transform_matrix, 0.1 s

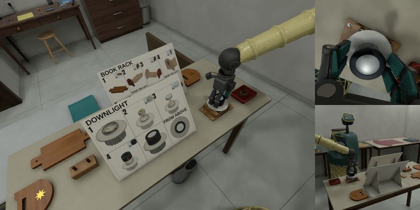R 558 -402 78, 0 0 -100, -23 -97 0, 74. Camera 449 174 680, 45 -48 -75, -81 -58 -11
matrix: 0.973 -0.230 0.000 0.558 -0.230 -0.973 0.001 -0.402 0.000 -0.001 -1.000 0.078; gripper: 0.074

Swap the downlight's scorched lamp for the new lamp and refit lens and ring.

matrix: 0.984 0.177 -0.001 0.559 0.177 -0.984 0.001 -0.402 0.000 -0.001 -1.000 0.078
